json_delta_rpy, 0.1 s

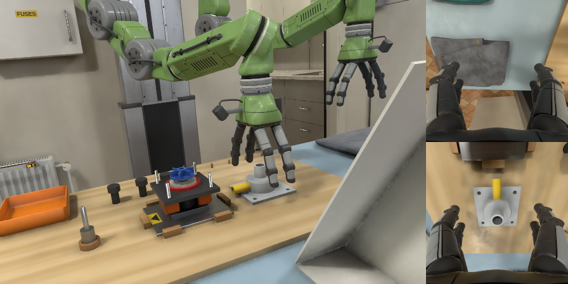R 568 28 62, 0 0 -100, -100 0 0, 126, tips 19 -74 147, 18 74 147, -18 73 147, -18 -73 147. L 478 387 153, 0 0 -100, 0 -100 0, 126, tips 18 74 147, 18 -74 147, -18 -74 147, -18 74 147. Base. Camera 1091 -290 280, -89 38 -25, 41 91 -9

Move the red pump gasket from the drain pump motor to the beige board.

{"right": {"position": {"x": 0.2, "y": -0.1, "z": 0.8}, "thumb": {"thumb_x": 0.0, "thumb_y": 3.7, "thumb_z": 0.0}, "index": {"index_x": 0.0, "index_y": -1.5, "index_z": -0.2}, "middle": {"middle_x": 0.0, "middle_y": -1.4, "middle_z": -0.2}, "ring": {"ring_x": 0.0, "ring_y": 1.2, "ring_z": 0.0}}}
